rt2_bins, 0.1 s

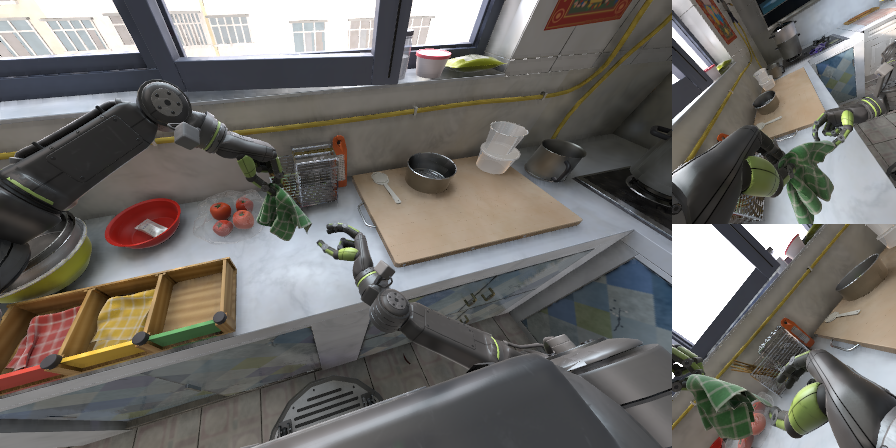R 441 -89 163, 67 74 -6, 75 -67 0, 33, tips 15 23 124, 24 72 125, 6 72 125, -10 40 66, -21 39 59. L 514 18 278, -15 -12 -98, -25 96 -8, 0, tips 23 -48 121, 17 -60 126, 6 -45 120, -10 -43 56, -22 -42 51. Base. Head -15 48. Camera 98 -21 600, 65 -17 -74, -26 -97 0

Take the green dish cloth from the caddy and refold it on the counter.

0 129 133 128 127 129 118 172 128 128 128 128 128 128 128 128 128 128 128 128 128 128 128 128 128 128 128 128 128 254 128 128 128 128 128 128 128 128 128 128 128 128 128 128 128 128 128 128 128 128
